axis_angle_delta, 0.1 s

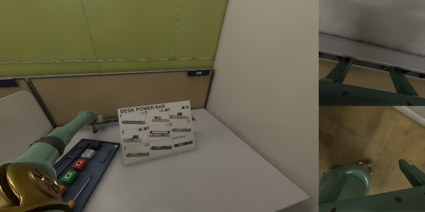R 358 -310 641, 0 0 -100, 0 -100 0, 110. L 435 840 781, 44 53 -72, -77 64 0, 78. Base. Head 37 29. Camera 182 55 1300, 70 53 -48, 61 -80 0

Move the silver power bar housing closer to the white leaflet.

right position: 0.0 0.0 0.0
left position: 0.0 0.0 -0.2; rotation: -0.02 0.05 -1.00 0.5
base: 0.0 0.0 0.0
